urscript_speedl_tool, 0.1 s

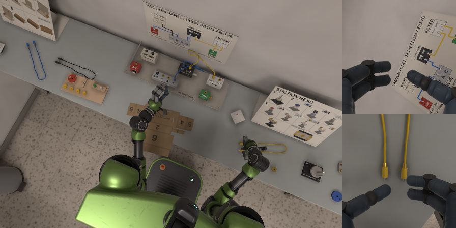R 439 1381 114, 5 100 6, 9 6 -99, 22, tips 0 -20 129, 12 19 131, -12 19 131. L -25 1115 405, 47 -51 72, 44 84 31, 23, tips 0 20 130, 12 -20 131, -12 -19 131. Base. Camera 1438, 0 97 23, 100 0 0

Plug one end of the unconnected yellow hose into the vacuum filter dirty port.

speedl(in_tool([0.005, 0.009, 0.017, -0.08, -0.17, 0.20]), a=5) # right
rq_move(210) # right
set_thumb([0.000, 0.000, 0.000]) # right
set_index([0.000, 0.000, 0.000]) # right
set_middle([0.000, 0.000, 0.000]) # right
speedl(in_tool([0.000, 0.000, 0.000, 0.00, 0.00, 0.00]), a=5) # left
rq_move(209) # left
set_thumb([0.000, 0.000, 0.000]) # left
set_index([0.000, 0.000, 0.000]) # left
set_middle([0.000, 0.000, 0.000]) # left
set_base([0.000, 0.000, 0.00])
